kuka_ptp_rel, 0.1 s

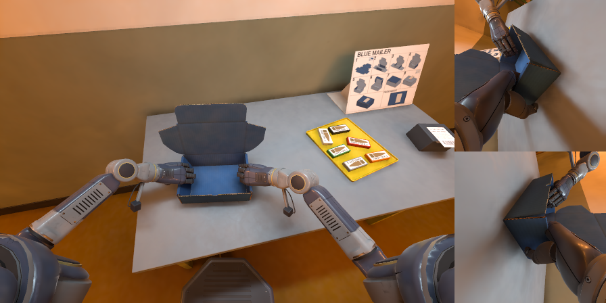R joints 79 31 -104 100 61 -46 -90, 460 -89 29, 62 8 -78, -5 100 6, 6, tips 17 47 122, 21 68 125, 4 68 125, -12 69 122, -27 87 110. L joints 78 53 -106 97 85 -47 -86, 444 179 26, 41 -4 -91, -1 100 -5, 38, tips 15 -28 124, 21 -83 125, 4 -80 126, -13 -77 122, -28 -71 110. Torso joints 602. Base. Head 0 53. Camera 106 0 656, 61 0 -80, 0 -100 0

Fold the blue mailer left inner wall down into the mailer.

R: GRIP(0.0)
L: PTP_REL {A1 0.08, A2 0.06, A3 0.01, A4 0.10, A5 0.02, A6 -0.06, A7 0.03}
L: GRIP(35.1)
L: SET_thumb({thumb_x 0.2, thumb_y -1.8, thumb_z 0.0})
L: SET_ring({ring_x 0.0, ring_y -0.9, ring_z 0.3})
L: SET_little({little_x 0.0, little_y -1.4, little_z 0.1})
